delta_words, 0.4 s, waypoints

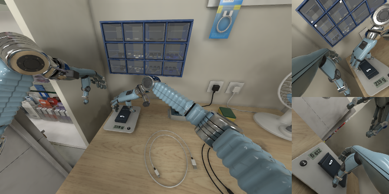R -123 371 450, 7 98 18, -99 4 15, 89, tips 16 36 127, 25 142 128, 7 143 127, -12 144 122, -27 146 106. L -230 219 388, 0 100 0, -15 0 -99, 108, tips 16 -23 126, 25 -155 127, 6 -155 127, -11 -156 122, -28 -156 103. Camera 433, 0 53 85, 100 0 0

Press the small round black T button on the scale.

R right 20 up 17 near 17 tipnear 3 tipright 3 open 1t500498500i500500500m500500500r500500499l500500500 L right 0
